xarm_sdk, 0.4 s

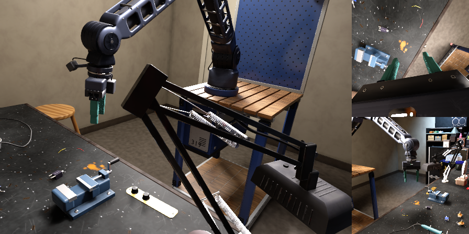R 1011 -30 165, 3 -8 -100, -76 -65 3, 64. Camera 1407 568 438, -74 -57 -36, -63 77 8
arm.set_servo_cartesian([1010.7, -30.3, 164.6, 178.3, -5.0, -49.1])
arm.set_gripper_position(493)

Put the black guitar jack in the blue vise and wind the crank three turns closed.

arm.set_servo_cartesian([1109.7, -38.5, 114.6, 179.3, -6.6, -63.6])
